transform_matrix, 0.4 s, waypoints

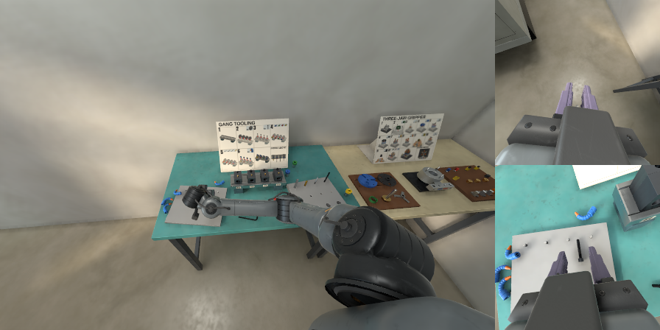R 571 -410 934, 25 -55 -80, -91 -41 -1, 43. L 531 294 1060, 60 11 -79, 3 -99 -12, 20. Base. Head -65 46. Camera 194 -73 1631, 29 -63 -72, -91 -42 0
right matrix: 0.325 -0.912 0.251 0.571 -0.730 -0.410 -0.546 -0.410 0.601 -0.006 -0.799 0.934; gripper: 0.043
left matrix: 0.797 0.034 0.603 0.531 -0.043 -0.993 0.113 0.294 0.603 -0.116 -0.789 1.060; gripper: 0.020
base: 0.000 0.000 0.000
head: -1.132 0.808

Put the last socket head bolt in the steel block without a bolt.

right matrix: 0.328 -0.912 0.247 0.570 -0.723 -0.411 -0.555 -0.411 0.608 0.003 -0.794 0.890; gripper: 0.029
